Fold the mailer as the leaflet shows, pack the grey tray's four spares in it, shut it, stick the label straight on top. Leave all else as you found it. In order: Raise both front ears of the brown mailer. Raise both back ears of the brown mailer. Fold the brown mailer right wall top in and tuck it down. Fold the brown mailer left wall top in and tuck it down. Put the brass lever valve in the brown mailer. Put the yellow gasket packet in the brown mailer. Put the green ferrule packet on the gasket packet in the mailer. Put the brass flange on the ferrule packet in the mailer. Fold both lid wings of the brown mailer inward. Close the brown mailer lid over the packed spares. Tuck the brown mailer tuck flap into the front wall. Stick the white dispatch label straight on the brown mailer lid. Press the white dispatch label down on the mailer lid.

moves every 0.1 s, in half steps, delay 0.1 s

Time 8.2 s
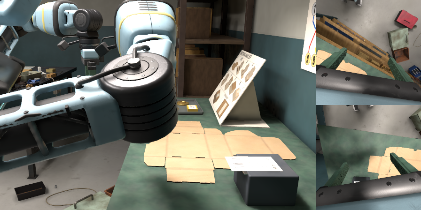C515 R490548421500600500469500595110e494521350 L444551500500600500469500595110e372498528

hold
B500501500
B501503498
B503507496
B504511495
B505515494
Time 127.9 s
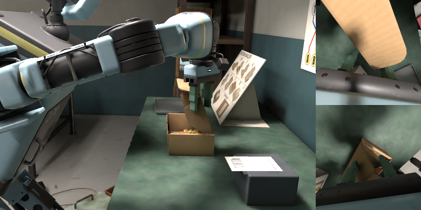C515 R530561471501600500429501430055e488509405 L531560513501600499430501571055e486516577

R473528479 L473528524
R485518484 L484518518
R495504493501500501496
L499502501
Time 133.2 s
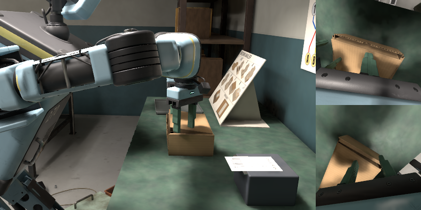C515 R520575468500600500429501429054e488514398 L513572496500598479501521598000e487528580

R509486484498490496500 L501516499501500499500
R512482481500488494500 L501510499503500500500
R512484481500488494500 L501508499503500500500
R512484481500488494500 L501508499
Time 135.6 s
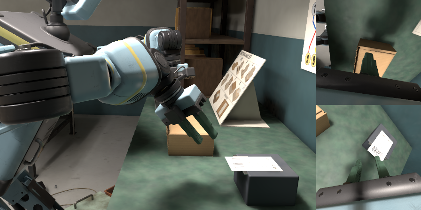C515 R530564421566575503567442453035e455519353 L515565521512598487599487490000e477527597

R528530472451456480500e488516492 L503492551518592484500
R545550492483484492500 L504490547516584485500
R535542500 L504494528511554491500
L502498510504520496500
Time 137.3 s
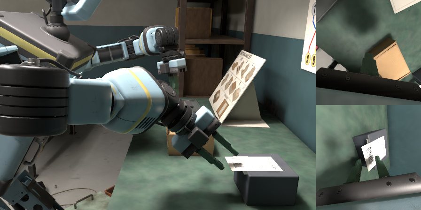C515 R544575415576565501565424501035e458524353 L517563533517598490563481424000e471527604

R506500500
hold
hold
hold
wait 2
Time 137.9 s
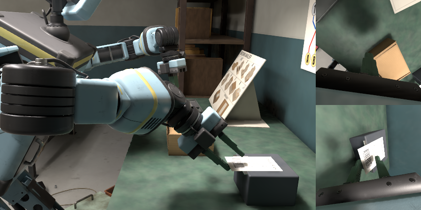C515 R546575414576565501565424501035e458524354 L516563533517598490563481424000e471527604

R499500499
hold
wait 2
R501502501500500500464
hold
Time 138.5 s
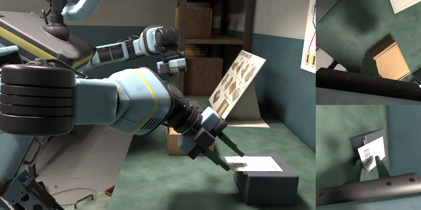C515 R545575414576565501565424501035e458524354 L516563533517598490563481424000e471527604

hold
R510498501
hold
hold
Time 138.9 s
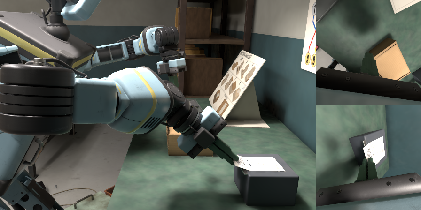C515 R545574414577564501564423501001e458524354 L516563533517598490563481424000e471527604

hold
hold
R500498500
R497486500
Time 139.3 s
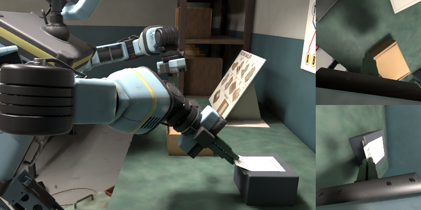C515 R546574414577564501564423501003e458524354 L516563533517598490563481424000e471527604

R493468502e493478499
R486450501
R489440501
R493448507 L503502497500502500500
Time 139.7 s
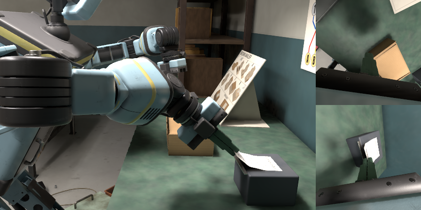C515 R545567414577564501564423501000e457520353 L517563533517598490563481424000e471527604

R488460546 L519500476501512501500
R478472590e548464546 L534500453504522501500
R472476615e561456563 L541502443504526501500
R469476618e563456576 L541504443503526500500
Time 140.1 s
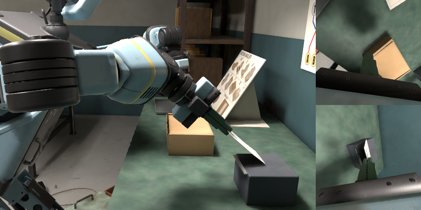C515 R541558424576565501565424501000e461515358 L520563528516598490556483419000e475527599

R466476615e559460580 L539502441500526500500
R468476614e556462588 L538500440500526500500
R468486614e553468594 L538502440503526500500
R469496612e548472599 L538502443503526500500
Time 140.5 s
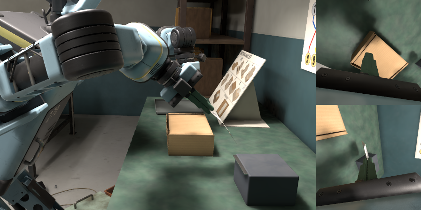C515 R534553452576565501565424501000e476504380 L530563514512599488537485409000e485526583

R470500613e544478607 L538500443501526499500
R469496615e537482611 L540500444501526499500
R470498613e529488615 L540502444501526499500
R474502603e520492604 L538502443500526500500
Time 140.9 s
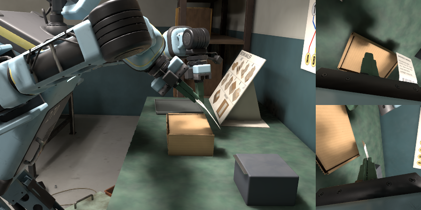C515 R528552474576565501565424501000e483501398 L537564503510599488521486403000e489526572

R485510565 L538500443500526500500
R494518522 L538500446501524499500
R500516497 L525500463501514499500
hold
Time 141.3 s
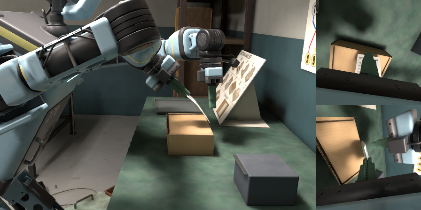C515 R524554488576565501565424501000e486500413 L546564491507599487502487401000e493526555

L500500503499500499500
R500500503
hold
hold
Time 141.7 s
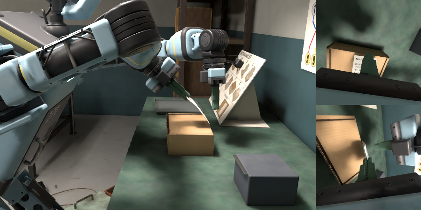C515 R524555488576565501565424501000e486501413 L547564490507599487500487401000e493526553

R501500499 L500500497
R501500499 L500498497
hold
L501500499
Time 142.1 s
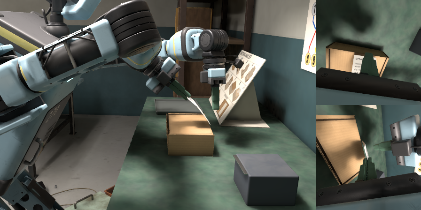C515 R524555488576565501565424501000e486501413 L547564489507599487500487401000e493526553

hold
hold
R486524498500504500500 L494508495500502500500
R471548496500506500500 L488516489
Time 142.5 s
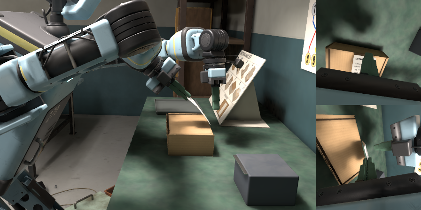C515 R524555488576565501565424501000e486501413 L547564489507599487500487401000e493526553

R467558497500504500500 L485520487
R472556499 L484518485500502500500
R474554498 L485518484
R477550498 L486522485500502500500
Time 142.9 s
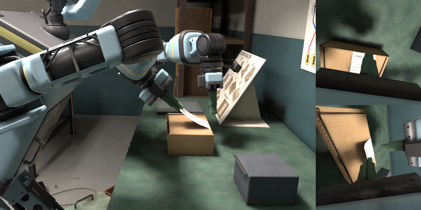C515 R518566487576565499565424499000e489506416 L544568487507599487499487401000e493528553

R487528499 L484530494e500510508
R494512500 L483538501e501512514
L489532501
L494524500
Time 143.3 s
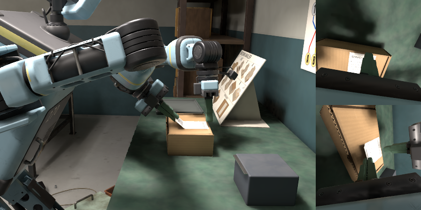C515 R516573487577564499564423499000e490509418 L541574485507599487498487401000e493530555

L500512500
hold
hold
R500500500500500500500
hold
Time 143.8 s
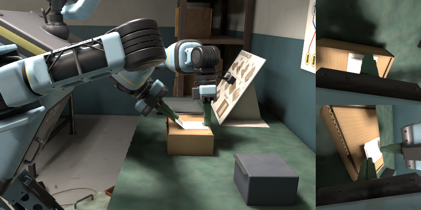C515 R516573487577564499564423499000e490509418 L540577485507599486498487401000e493532555

hold
hold
R500500500
hold
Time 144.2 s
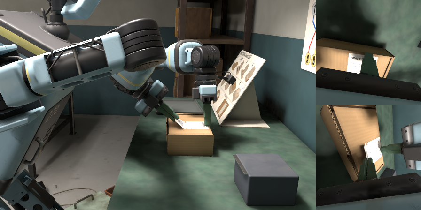C515 R516573487577564499564423499000e490510418 L540577485507599486498487401000e493532555

hold
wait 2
R500500500500500500514
R500500500500500500509
R500500500
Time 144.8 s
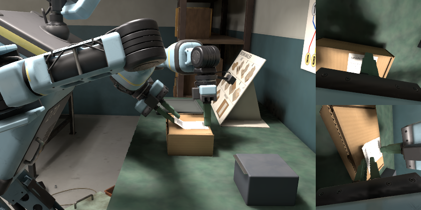C515 R516573487577564499564423499014e490510418 L540577485507599486498487401000e493532555

hold
hold
R499500499
R490502499
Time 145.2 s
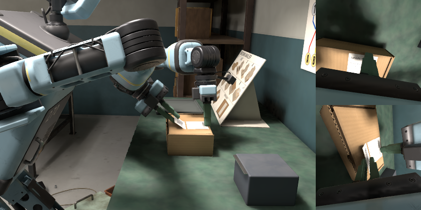C515 R516573487577564499564423499008e490510418 L540577485507599486498487401000e493532555

R476502500
R466504502
R466502502
R468506490
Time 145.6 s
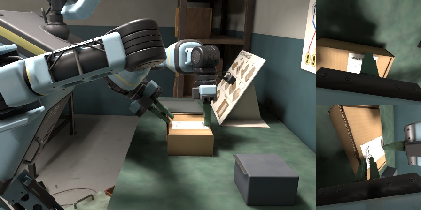C515 R509574487577564499564423499008e490510420 L540577485507599486498487401000e493532555

R474510469
R476514452
R477514447
R484526458
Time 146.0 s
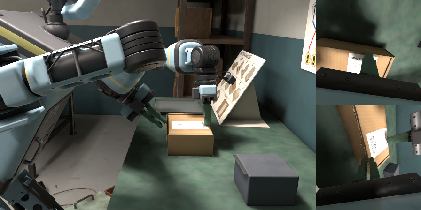C515 R504576480577564499564423499008e490510417 L540577485507599486498487401000e493532555

R497544479e505518494
R508542494 L499504501
R513524501 L496504502
R510508501 L483504501
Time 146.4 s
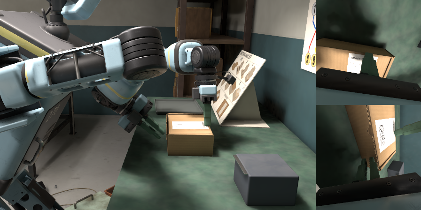C515 R504583476577564499564423499008e491514414 L540577485507599486498486401000e493532555

L460506502
R503500500 L443506500
L439506499
L441506500
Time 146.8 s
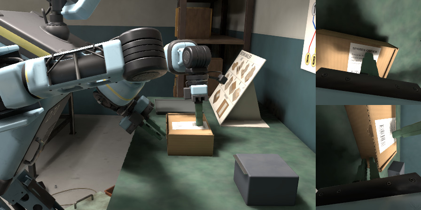C515 R505584476577564499564423499008e491514414 L532577485507599487498487401000e493532559

L445508501
L445508501e497498519
L445508499
L456508498
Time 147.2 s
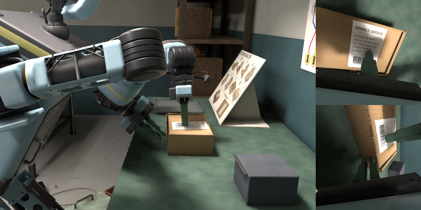C515 R505584476577564499564423499008e491514413 L521577485508599486498487401000e492532564

L477506498
hold
hold
L497504500
R498494496500500500537 L497492500500500503540
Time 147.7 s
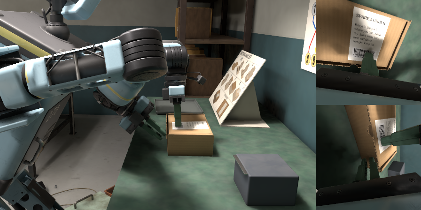C515 R505584476577564499564423499008e491514413 L516577485507599487498487401000e491532566

R490482491 L496470502500500503540
R490464475500502506500 L496456523500500500540
R495458458500500518500 L495456560499500499529
R501452445500500527500 L490464588500500500500e473482581
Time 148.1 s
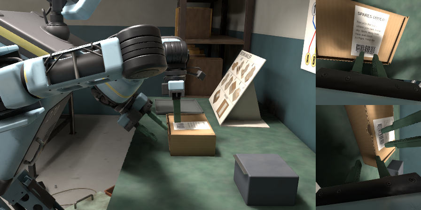C515 R503579472574567498567426499045e488510405 L515571489507599487498487401038e490530571

R500452441500500530500 L490466598
R498450439500500530500 L491464600
R500450441500500530500 L491466597
R503448440501500528500 L491466597
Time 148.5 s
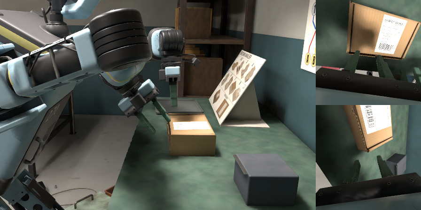C515 R503569461560580499580440499045e481505388 L513564507507599486498486401045e484527585

R503450440503500530500 L492464598e450488573
R500462455501500523500 L495472577
R500482479501500511500 L498486536
hold
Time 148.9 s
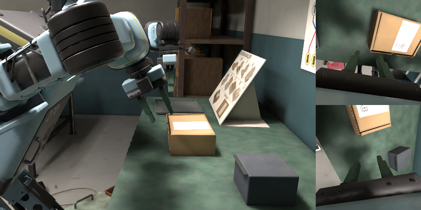C515 R503559449543590500590457499045e471504373 L512557526507599486498486401045e474526600

hold
R500500500
L500500500
hold
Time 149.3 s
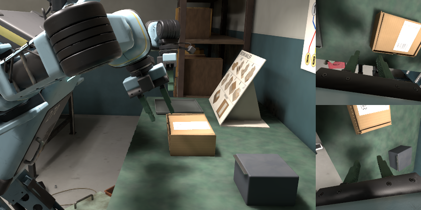C515 R503559448542591500591458499045e470504372 L512557527507599487498487401045e474526600

hold
hold
hold
hold
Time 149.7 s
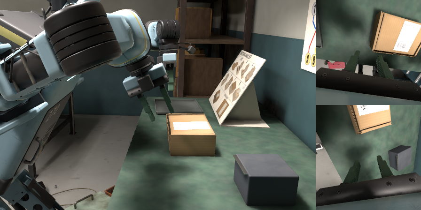C515 R503559448542591500591458499045e470504372 L512557527507599487498487401045e474525600

hold
hold
hold
hold
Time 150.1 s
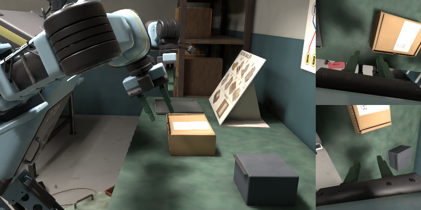C515 R503559448542591500591458499045e470504372 L512557527507599487498487401045e474525600

done
